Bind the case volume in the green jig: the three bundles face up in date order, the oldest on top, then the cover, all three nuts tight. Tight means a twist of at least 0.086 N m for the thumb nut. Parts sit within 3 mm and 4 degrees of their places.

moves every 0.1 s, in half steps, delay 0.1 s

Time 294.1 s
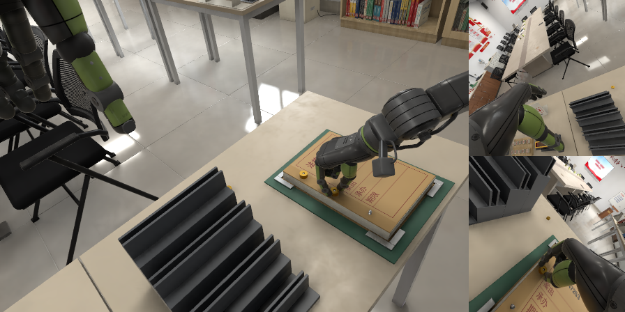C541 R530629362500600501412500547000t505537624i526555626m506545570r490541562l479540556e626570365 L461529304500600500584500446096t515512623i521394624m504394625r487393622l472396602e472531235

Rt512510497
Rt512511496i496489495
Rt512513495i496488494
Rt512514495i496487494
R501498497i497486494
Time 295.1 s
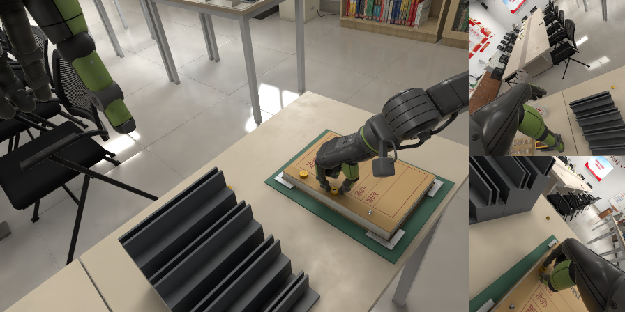C541 R530629362500600501412500547006t515531624i516560626m506545570r490541562l479540556e626570365 L461529304500600500584500446096t515512623i521394624m504394625r487393622l472396602e472531235

Rt497498500i503503500
Rt490501500i508499500
Rt487505500i511496500
Rt489506500i510494500
Rt497508499i504492499
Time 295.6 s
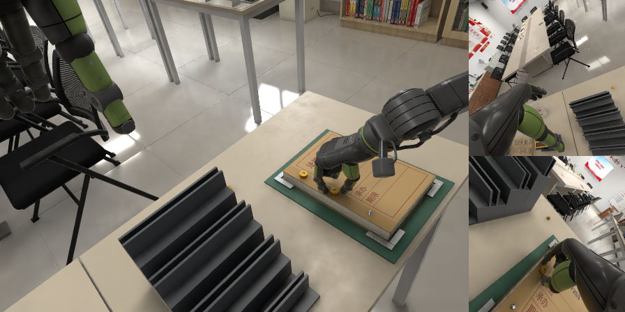C541 R530629362500600501411500547006t505531624i525561626m506545570r490541562l479540556e626570365 L461529304500600500584500446096t515512623i521394624m504394625r487393622l472396602e472531235

Rt506511498i497489497
Rt511514497i493485495
Rt513509499i494489496
Rt512509499
Rt512510498i495489496
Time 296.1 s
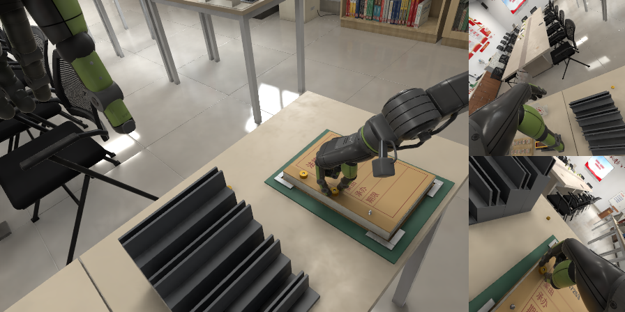C541 R530629362500600501411500547000t506536624i525556626m506545570r490541562l479540556e626570365 L461529304500600500584500446096t515512623i521394624m504394625r487393622l472396602e472531235

Rt511511497i495488495
Rt512512496
Rt512514495i496487494
Ri497486494
Rt511516494
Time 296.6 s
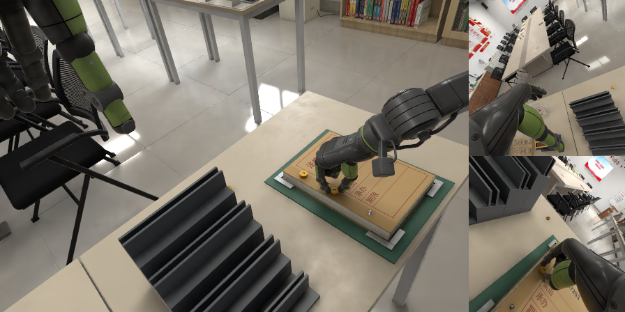C541 R530629362500600501412500547003t510534624i519558626m506545570r490541562l479540556e626570365 L461529304500600500584500446096t515512623i521394624m504394625r487393622l472396602e472531235

hold
Rt503499499i499501500
Rt502497500i499504500
Rt502495500i499505500
Rt500497500i502503500
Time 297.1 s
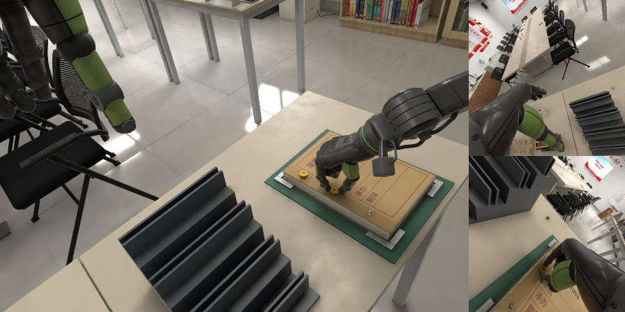C541 R530629362500600501411500547007t515530624i515561626m506545570r490541562l479540556e626570365 L461529304500600500584500446096t515512623i521394624m504394625r487393622l472396602e472531235

Rt494499500i507501500
Rt488503500i511497500
Rt487506500i511495500
Rt493508499i506493499
Rt503511499i499490498
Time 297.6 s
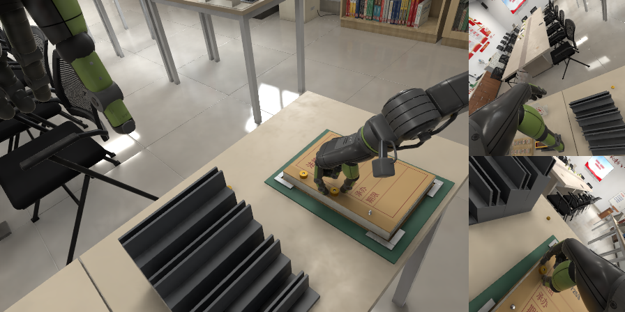C541 R530629362500600501411500546005t503532624i527560626m506545570r490541562l479540556e626570365 L461529304500600500584500446096t515512623i521394624m504394625r487393622l472396602e472531235

Rt510514498i494486496
Rt511514497i493485495
Rt513509498i495489496
Ri495490496
Rt513510497
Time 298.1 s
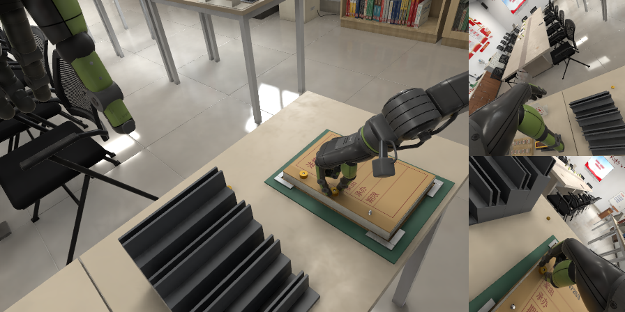C541 R530629362500600501411500547000t506537624i525555626m506545570r490541562l479540556e626570365 L461529304500600500584500446096t515512623i521394624m504394625r487393622l472396602e472531235

Ri495488494
Rt511513495
Rt510515494i497486494
Ri498485494
hold
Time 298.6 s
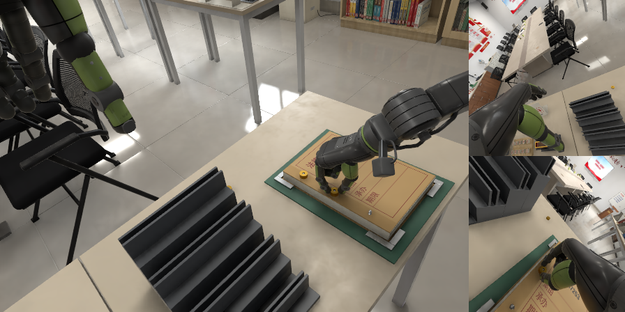C541 R530629362500600501412500547003t513533624i519558626m506545570r490541562l479540556e626570365 L461529304500600500584500446096t515512623i521394624m504394625r487393622l472396602e472531235

Ri500485495
Rt501499499i499502500
Rt501496499i499505500
Rt500496500
Rt495498500i504503500
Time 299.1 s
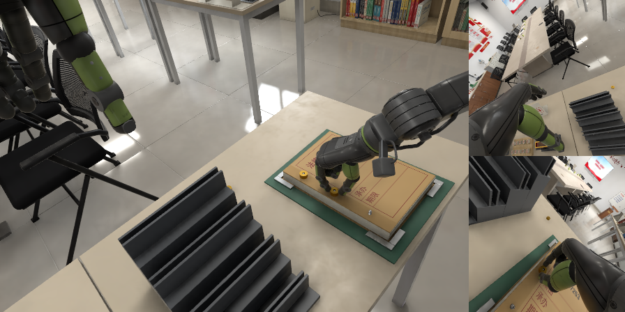C541 R530629362500600501411500546008t516530624i515562626m506545570r490541562l479540556e626570365 L461529304500600500584500446096t515512623i521394624m504394625r487393622l472396602e472531235

Rt489501500i509499500
Rt487505500i512496500
Rt491507500i509494500
Rt499509500i502492499
Rt507512499i496487497
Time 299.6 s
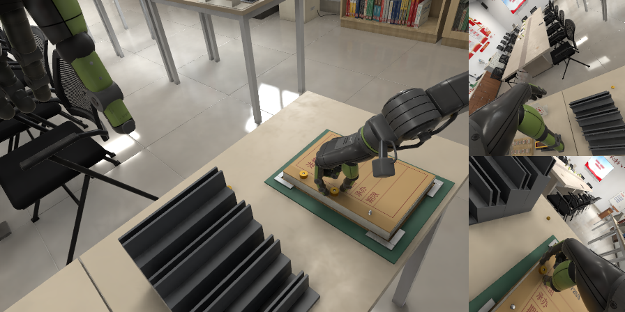C541 R530629362500600501411500546003t503534624i528559626m506545570r490541562l479540556e626570365 L461529304500600500584500446096t515512623i521394624m504394625r487393622l472396602e472531235

Rt511514497i493485495
Rt513509498i495489496
hold
Ri496489496
Rt512511497i496489495
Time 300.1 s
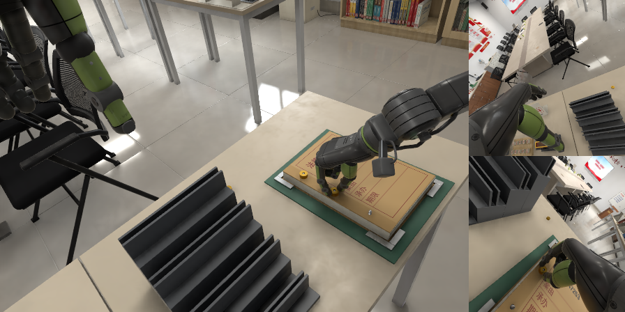C541 R530629362500600501411500547000t507536624i525555626m506545570r490541562l479540556e626570365 L461529304500600500584500446096t515512623i521394624m504394625r487393622l472396602e472531235

Rt512512495i495488494
Rt512514495
Rt511515494i496486494
hold
hold
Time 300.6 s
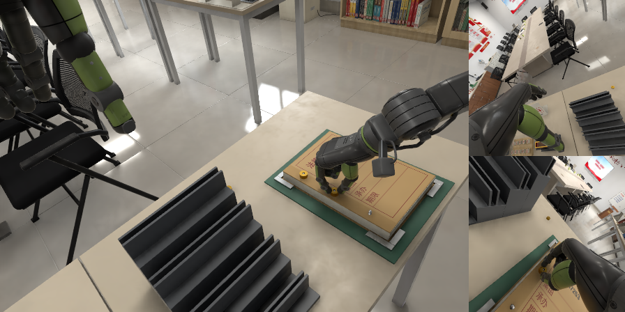C541 R530630362500600501411500547001t514534624i518557625m506545570r490541562l479540556e626570365 L461529304500600500584500446096t515512623i521394624m504394625r487393622l472396602e472531235

Rt502498500i499503501
Rt501495500i499506501
Rt500494500i499507500
Rt497495500i502505500
Rt491499500i507501500
